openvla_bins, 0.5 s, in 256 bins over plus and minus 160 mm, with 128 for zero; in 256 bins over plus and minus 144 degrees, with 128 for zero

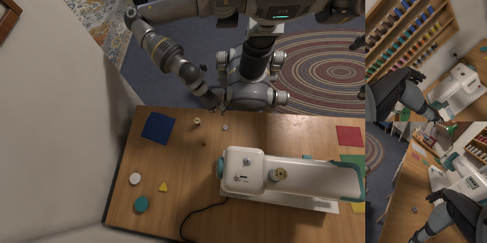R 134 -64 766, 16 38 91, 77 53 -36, 81, tips 13 -11 103, 20 89 104, 5 89 105, -9 33 59, -18 33 53. L 295 -87 291, 16 37 91, 14 -92 35, 81, tips 13 10 103, 18 -89 104, 3 -89 105, -11 -90 102, -24 -88 86. Camera 828, -16 -37 -91

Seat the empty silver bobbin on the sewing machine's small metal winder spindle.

151 157 149 128 128 128 184 128 140 129 128 114 129 128 116 128 128 129 125 128 128 127 128 128 128 128 128 128 255 128 128 128 128 128 128 128 128 128 128 128 128 128 128 128
